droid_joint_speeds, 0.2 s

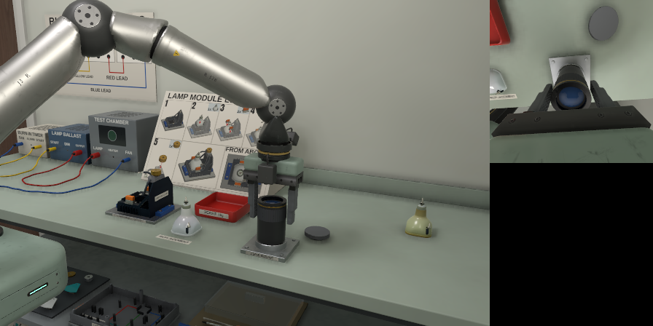R joints -67 45 -36 81 27 63 115, 463 425 77, 0 0 -100, 100 3 0, 70. Torso joints 485. Base. Camera 775 -348 405, -42 87 -26, 90 44 2

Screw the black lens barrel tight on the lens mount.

[0.28, -0.12, 0.49, 0.00, -0.39, -0.11, -1.83, 0.37, 0.000, 0.000, 0.000, 0.00]
